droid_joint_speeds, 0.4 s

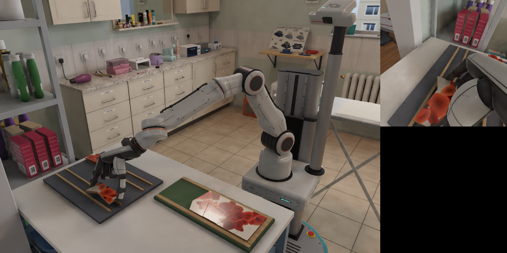R joints 26 26 86 -48 38 86, 731 -384 49, 46 3 -89, 6 -100 0, 84, tips 22 -3 177, 22 139 179, 9 64 89, -14 60 80, -31 59 72. Torso joints 359. Base. Camera 1244 388 686, -73 -55 -41, -59 81 -2

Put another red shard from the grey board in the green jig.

[0.26, -0.16, 0.21, 1.33, -0.44, -1.62, 0.50, 0.000, 0.000, 0.000, 0.000, 0.000, 0.000, 0.000, 0.000, 0.000, 0.000, 0.000, 0.000, 0.000, 0.000, 0.000, 0.000, 0.000, 0.000, 0.000]
